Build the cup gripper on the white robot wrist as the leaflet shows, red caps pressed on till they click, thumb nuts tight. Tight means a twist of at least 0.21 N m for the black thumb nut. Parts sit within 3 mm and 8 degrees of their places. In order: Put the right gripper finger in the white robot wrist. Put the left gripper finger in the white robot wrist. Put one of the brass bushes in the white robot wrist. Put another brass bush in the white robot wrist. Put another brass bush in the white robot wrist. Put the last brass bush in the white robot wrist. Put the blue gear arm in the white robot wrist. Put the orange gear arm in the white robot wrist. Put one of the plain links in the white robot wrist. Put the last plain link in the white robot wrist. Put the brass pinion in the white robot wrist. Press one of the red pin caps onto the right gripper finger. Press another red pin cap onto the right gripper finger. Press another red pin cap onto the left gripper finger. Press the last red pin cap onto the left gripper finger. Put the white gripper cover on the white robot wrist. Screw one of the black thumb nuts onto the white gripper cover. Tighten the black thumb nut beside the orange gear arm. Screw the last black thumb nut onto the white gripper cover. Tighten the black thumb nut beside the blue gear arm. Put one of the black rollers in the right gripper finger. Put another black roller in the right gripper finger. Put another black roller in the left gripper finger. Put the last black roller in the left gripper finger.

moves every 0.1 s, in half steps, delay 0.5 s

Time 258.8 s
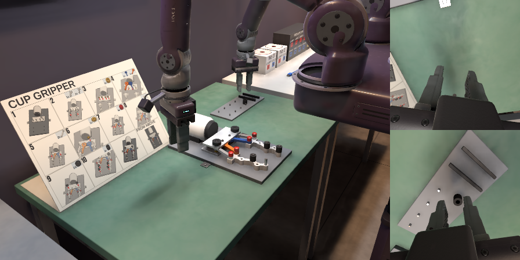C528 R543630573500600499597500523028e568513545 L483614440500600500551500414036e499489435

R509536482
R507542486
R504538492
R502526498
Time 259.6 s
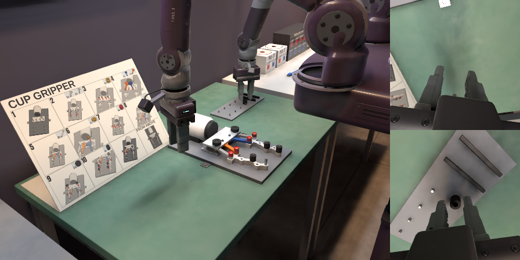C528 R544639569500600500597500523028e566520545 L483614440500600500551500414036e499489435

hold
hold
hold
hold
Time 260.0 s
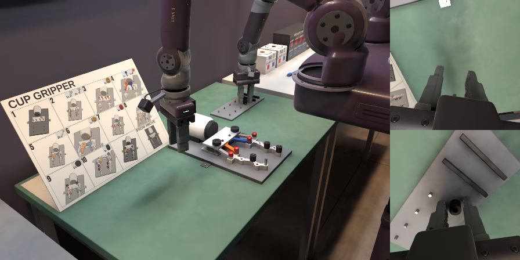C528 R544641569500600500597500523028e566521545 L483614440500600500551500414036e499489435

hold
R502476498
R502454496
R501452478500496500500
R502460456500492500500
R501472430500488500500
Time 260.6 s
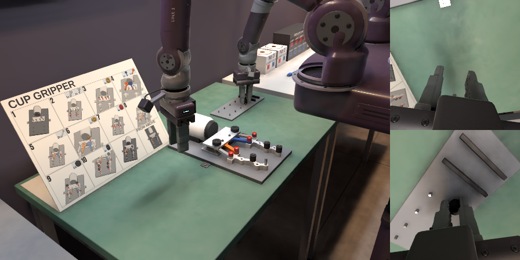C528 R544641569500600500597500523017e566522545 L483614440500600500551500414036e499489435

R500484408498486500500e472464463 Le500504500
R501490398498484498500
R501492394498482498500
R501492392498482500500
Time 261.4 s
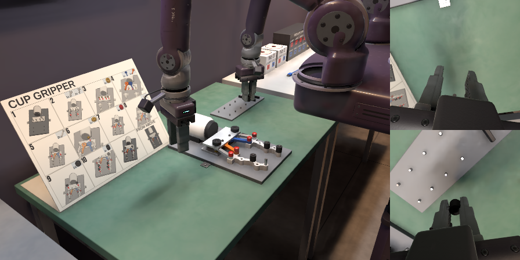C528 R544629544500600500593500538018e560504532 L483614440500600500551500414036e499489435

R499492394500482500500
R499492394498482500500
R499490394498480500500
R499490392498480500500
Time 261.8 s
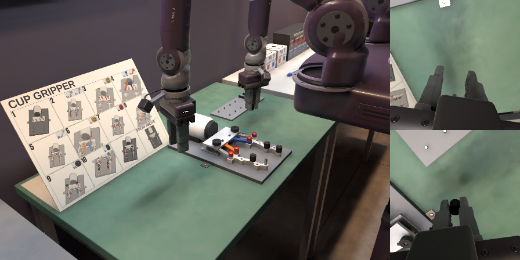C528 R544628521500600500587500550017e554501516 L483614440500600500551500414036e499489435

R501492392498482500500
R499492394498482500500e520496409 Le498500500
R501492396498482500500e532498413 Le498500500
R503490396500482500500
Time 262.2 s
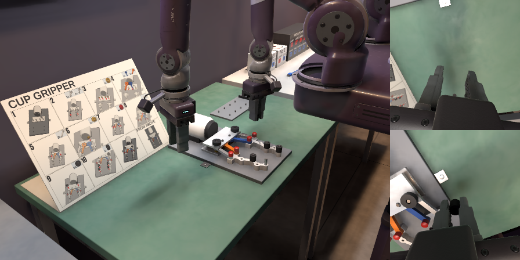C528 R544626498500600500579500562017e550499496 L483614440500600500551500414036e499489435

R501492396500482500500
R500500408500484500500
R502512426498488500500
R502526452498492500500
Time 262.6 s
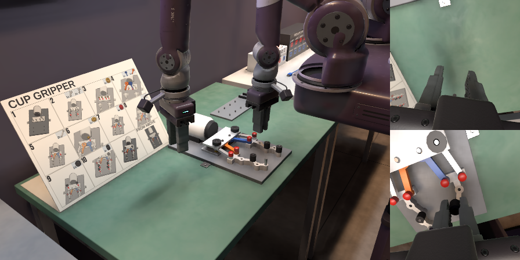C528 R544624475500600500570500572017e554497476 L483614440500600500551500414036e499489435

R501534478
R502524492
hold
hold
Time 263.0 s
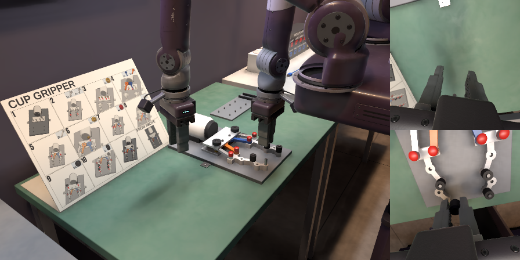C528 R544625455500600501561499579017e558499461 L483614439500600500551500414036e499489435

R502498500
hold
R500504500
R502508500
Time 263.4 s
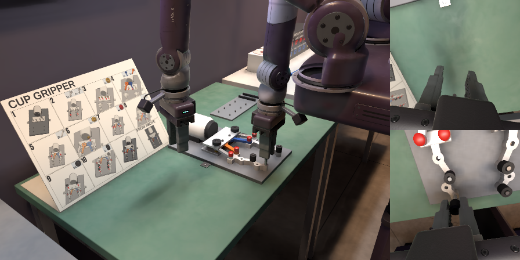C528 R544630452501600500560499580017e557504458 L483614440500600500551500414036e499489435

R502506500
R504504500
R504506502
R502506502
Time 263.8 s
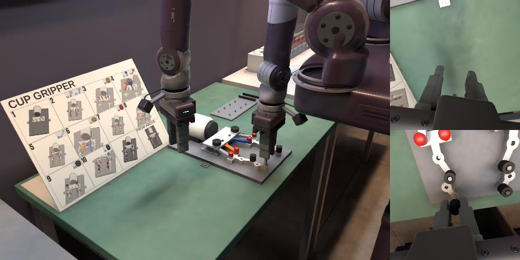C528 R544630452501600500560500580017e556504458 L483614440500600500551500414036e499489435

R502504500
hold
hold
hold
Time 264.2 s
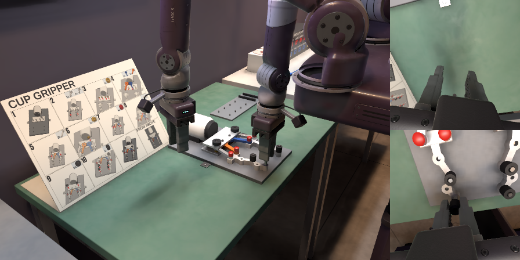C528 R544632452501600500560500580017e556505458 L483614440500600500551500414036e499489435

R502504500
R502510500
R502512500500500502500
R502512500
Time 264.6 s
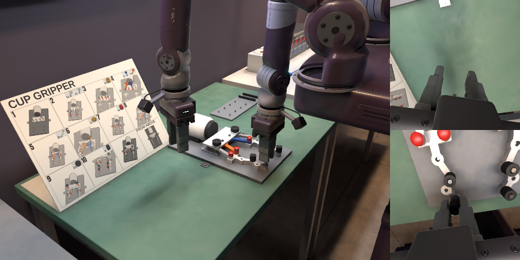C528 R544632452501600500560499580017e556506458 L483614440500600500551500414036e499489435

R502512500
R502508500500500500511
R502504500
hold
hold
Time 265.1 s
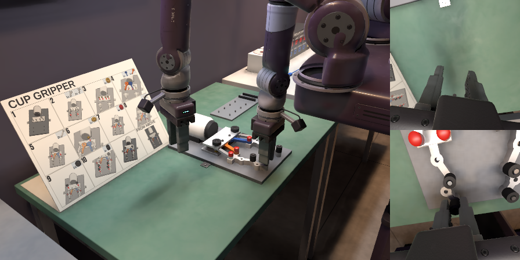C528 R544635452500600500560500580017e555509457 L483614440500600500551500414036e499489435

hold
hold
R504480500
R502462502
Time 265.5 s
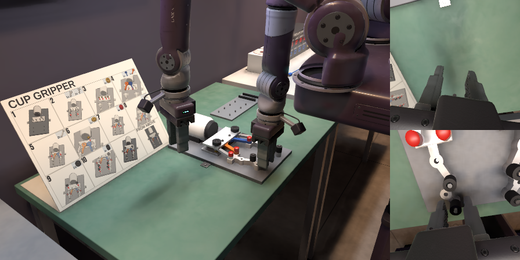C528 R544636452500600500560500580028e555510457 L483614440500600500551500414036e499489435

R499450512
R495446524500500500513
R488456543
R483468563
R486464575
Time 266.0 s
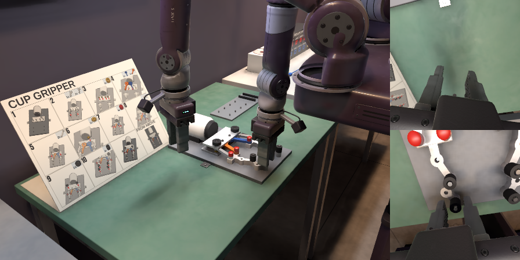C528 R544632452500600500560500580028e556506458 L483614440500600500551500414036e499489435

R494456578
R506452576
R513454569
R511464555
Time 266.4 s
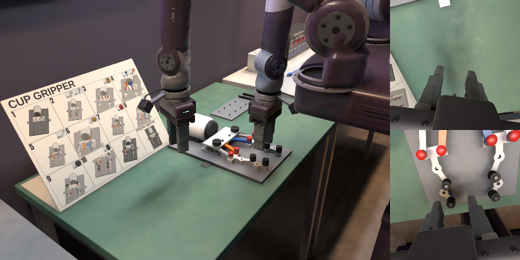C528 R541623461500600500559500580041e556497466 L483614440500600500551500414036e499489435

R510474539
R505486520
hold
hold
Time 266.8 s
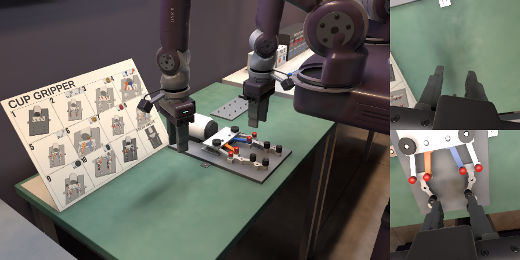C528 R541613477500600499559501580041e559488480 L483614440500600500551500414036e499489435

hold
R504498500
hold
hold
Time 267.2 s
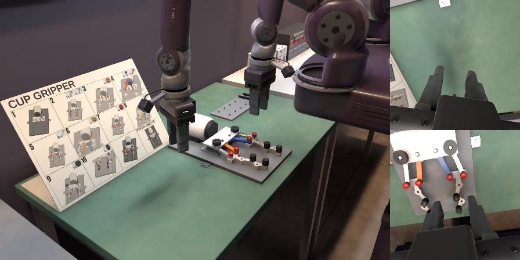C528 R541610482500600499560500580041e561485484 L483614440500600500551500414036e499489435

hold
hold
hold
hold
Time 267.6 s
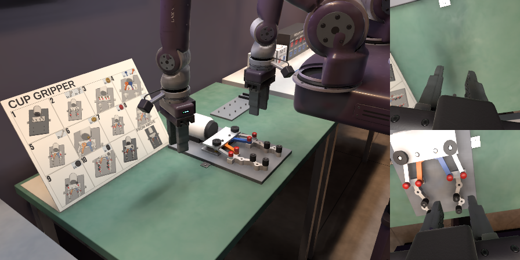C528 R542610482500600500560500580041e561485483 L483614440500600500551500414036e499489435

hold
hold
hold
hold
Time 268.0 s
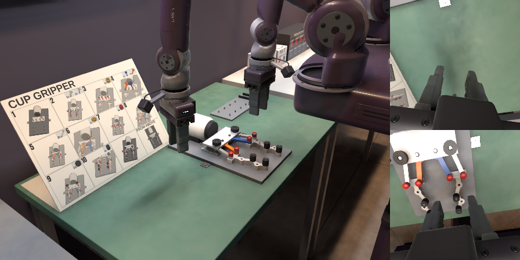C528 R541610482500600500560500580041e561485483 L483614440500600500551500414036e499489435

hold
hold
hold
hold
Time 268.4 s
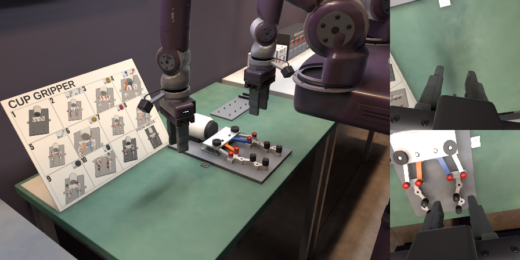C528 R542610482500600500560500580041e561485483 L483614440500600500551500414036e499489435

done
